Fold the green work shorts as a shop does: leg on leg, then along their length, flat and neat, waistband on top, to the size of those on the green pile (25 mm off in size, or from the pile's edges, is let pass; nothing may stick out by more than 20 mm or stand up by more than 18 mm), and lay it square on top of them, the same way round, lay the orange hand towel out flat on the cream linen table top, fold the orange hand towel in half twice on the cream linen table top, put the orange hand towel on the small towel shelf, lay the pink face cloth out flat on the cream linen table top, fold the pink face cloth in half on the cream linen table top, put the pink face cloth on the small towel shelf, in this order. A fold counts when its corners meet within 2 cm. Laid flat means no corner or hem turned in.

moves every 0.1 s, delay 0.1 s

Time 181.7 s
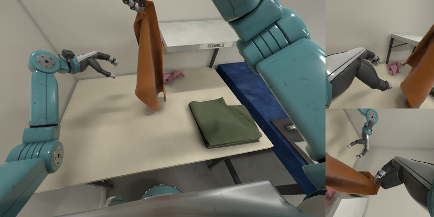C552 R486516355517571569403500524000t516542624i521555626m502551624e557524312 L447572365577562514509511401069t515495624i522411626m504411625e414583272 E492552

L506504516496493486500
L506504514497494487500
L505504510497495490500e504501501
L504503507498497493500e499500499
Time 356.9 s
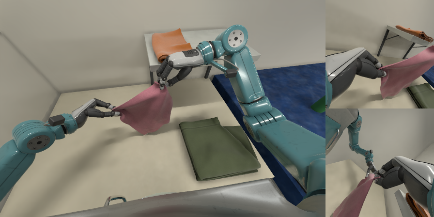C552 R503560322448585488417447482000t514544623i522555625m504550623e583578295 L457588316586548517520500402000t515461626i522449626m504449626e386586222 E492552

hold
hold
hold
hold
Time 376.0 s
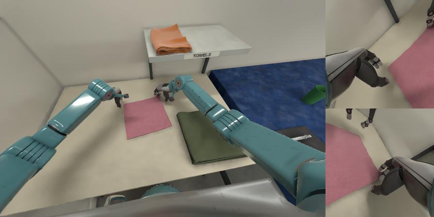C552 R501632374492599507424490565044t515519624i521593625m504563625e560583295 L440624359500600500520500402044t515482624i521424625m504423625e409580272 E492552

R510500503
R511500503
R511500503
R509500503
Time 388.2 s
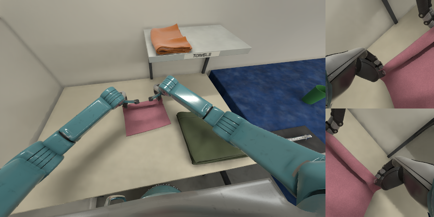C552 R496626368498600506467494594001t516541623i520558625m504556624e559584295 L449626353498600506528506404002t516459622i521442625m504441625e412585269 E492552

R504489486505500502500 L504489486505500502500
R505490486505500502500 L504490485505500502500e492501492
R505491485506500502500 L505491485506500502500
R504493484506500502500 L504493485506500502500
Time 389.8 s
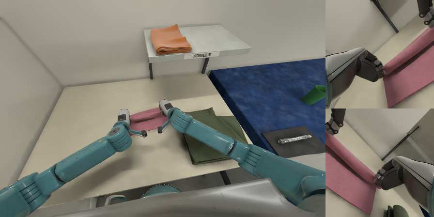C552 R503629345488593535468463587001t516542622i521559625m504556624e580599272 L456629331490593535526537411002t516459622i521442625m504441625e407595250 E492552

L501502498501500500500
R500501499
L500500500
hold
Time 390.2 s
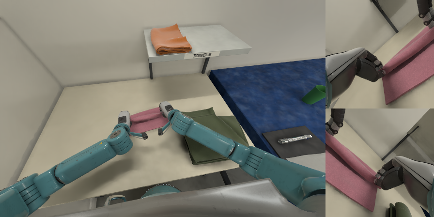C552 R503629344487593535469463587001t516542622i521559625m504557624e581600270 L457629330490593536526537411002t516459622i521442625m504441625e407595250 E492552

hold
R501501499 L500501500
R501501498 L500501499
R501502495 L501502498
R502504493 L501503498
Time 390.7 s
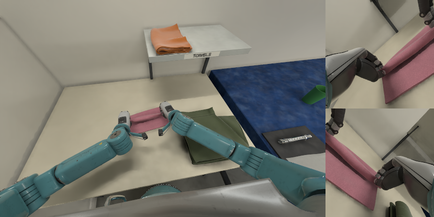C552 R503630343487593535469463587001t516542622i521559625m504557624e581600270 L457630330490593536526537411002t516459622i521442625m504441625e407595249 E492552

R502505492 L501504498
R502504493 L501504498
R502504493 L501505497
R502505493 L500505497
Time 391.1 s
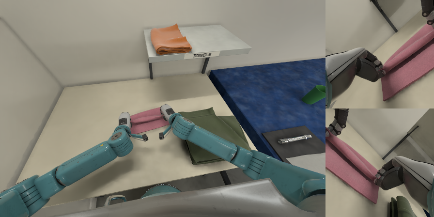C552 R504631341487593535469463587001t516542622i521559625m504557624e582601267 L457631329489593536526537411002t516459622i521442625m504441625e407596249 E492552

R502504495 L500504498
R501502497
R501501498 L500501500
hold
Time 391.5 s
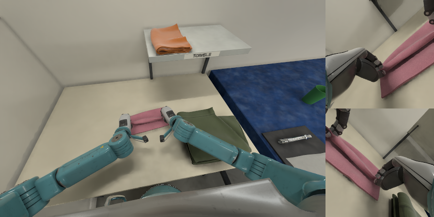C552 R504633338487593535469463587001t516542622i521559625m504556624e583601265 L457633328490593536526537411002t516459622i521442625m504441625e407596248 E492552

hold
hold
R501500498497500499500 L500500501496500499500
R501499495494500497500 L500499501493500498500
R501499496495500498500
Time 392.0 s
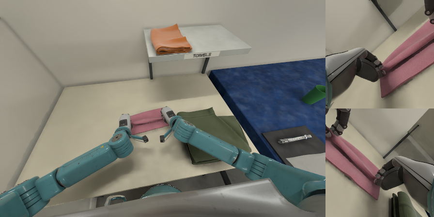C552 R505633338488593533469464588001t516542622i521559625m504556624e583601265 L457633328490594534526535410002t516459622i521442625m504441625e407596248 E492552

hold
hold
hold
R500499501499500499500 L500500500498500499500
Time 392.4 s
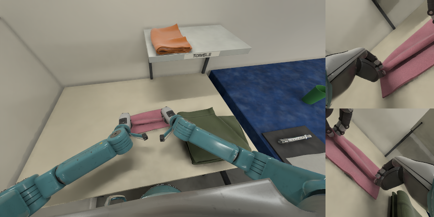C552 R505633336489595529468469590001t516542622i521558625m504556624e583601266 L457633328491595530527531409002t516459622i521442625m504441625e407596249 E492552

R500499501497500499500t500506498i500492497m500499499 L500499501497500499500t500494498i500506498m500502499
R499499501495500498500t499495501i500501499m500505501 L499499501495500499500t499505501i500498500m500497500
R500499501493500497500t499487502i500507500m500509501 L499499501493500498500t499513502i500492500m500493500
R500499501492500497500t499485502i500508500m500509501 L499498502492500497500t499514502i500492500m500493500
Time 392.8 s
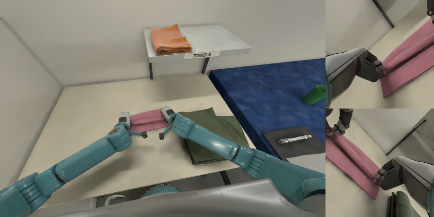C552 R505633337492597524467474591004t516540623i521559625m504559625e582600268 L457633328493597525527526407006t516461623i521441625m504439625e407595250 E492552

R499499501492500497500 L500498502492500498500t499511501
R499498501494500498500t500495500m500502500 L500499501494500498500t500504500m500498500
R500498501496500499500t500499500 L500499500496500499500
R500499500
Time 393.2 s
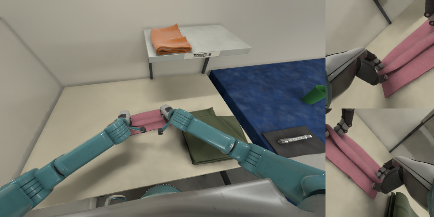C552 R505632336495599514467485593024t515527624i521567625m504567625e580599272 L457632328496599515528515405025t515473624i521434625m504433625e408594253 E492552

Re501497503 L500500500499500500500
hold
Lt500497500i500501500m500501500
Lt500493499i500503499m500502499
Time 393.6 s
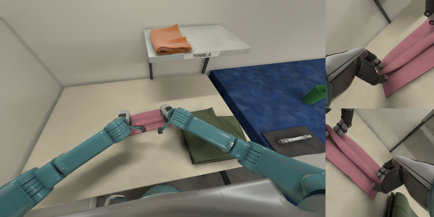C552 R505632337495599513467486593024t515527624i521567625m504566625e580598274 L457632328496599513528514405025t515473624i521433625m504433625e408594253 E492552

Lt501490498i500505499m500503499
Lt500493498m500503499
R500500500499500500500t500496500i500504500m500504500 L500500500499500500500t500498499i500501500m500501500
R500500501496500499500t500491500i500509500m500510500 L500499501497500499500t500507501i500495501m500495501
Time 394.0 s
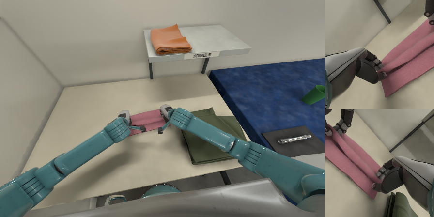C552 R505632337495599513467486593024t515527624i521567625m504566625e580598274 L457632328496599513528514405012t516464622i521438624m504436624e408594253 E492552

R499499503494500498500t500487500i500513500m500513500 L499499502495500498500t499517502i500486501m500487501
R499498503494500497500 L499499503493500498500t500520502i500483501m500485501
R499498502495500498500 L499498502494500498500t500516501m500489500
R500499501497500499500 L500499501
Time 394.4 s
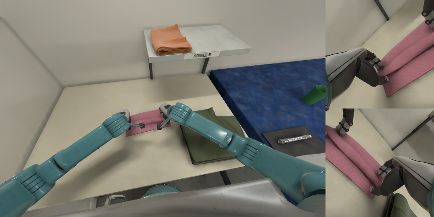C552 R505632337498600505467494594049t515515624i521579625m504579625e578597276 L457632329498600505528506404043t515481624i521423625m504423625e408593255 E492552

L500500500m500498500
hold
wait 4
R500501499 L501501498e498498502
R501501497 L501501496
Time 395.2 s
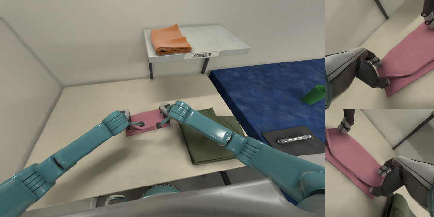C552 R505632337499600504467496594051t515514624i521580625m504580625e577596278 L457632329499600504528504404052t515487624i521420625m504420625e408593256 E492552

R502502494 L502501493
R502502493 L503502490
R502502492 L503503488499500500500
R502502491 L503503488
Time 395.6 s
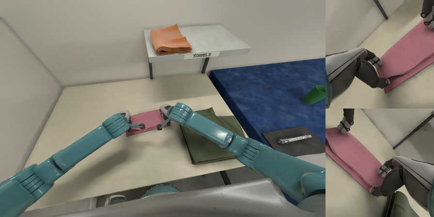C552 R506632335499600504467496594051t515514624i521580625m504580625e578597276 L458632326499600504528504404052t515487624i521420625m504420625e407593255 E492552

R503502490 L504502487
R503502490 L504501487
R503501491 L504501487
R503501491 L504501487
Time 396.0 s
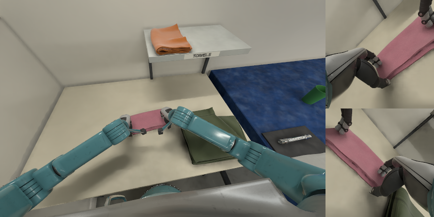C552 R507633331499600504467496594051t515514624i521580625m504580625e580598274 L459633320499600503528503404052t515487624i521420625m504420625e407594252 E492552

R503501491 L504501487
R503501490 L504501487
R502500491 L504500488
R502500492 L503500489
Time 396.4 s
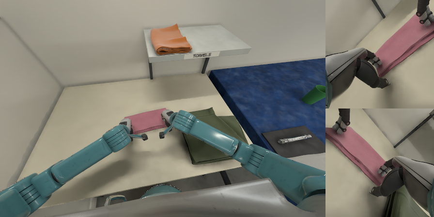C552 R508633327499600504466496594051t515514624i521580625m504580625e582599271 L461633315499600503528503404052t515487624i521420625m504420625e407596249 E492552

R502500494 L503500491
R502501496 L502501494
hold
hold
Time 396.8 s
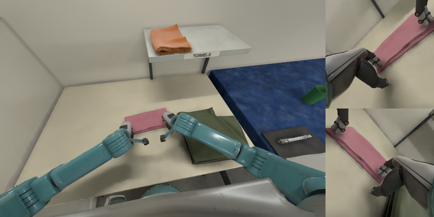C552 R509633324499600504467496594051t515514624i521580625m504580625e584599269 L462633311499600503528503404052t515487624i521420625m504420625e407597247 E492552

hold
R500495500t500506500i500495500m500495500 L500495500t500494500i500505500m500505500
R500489500 L500489500
R499486502i500495500m500495500 L500486502i500505500m500505500
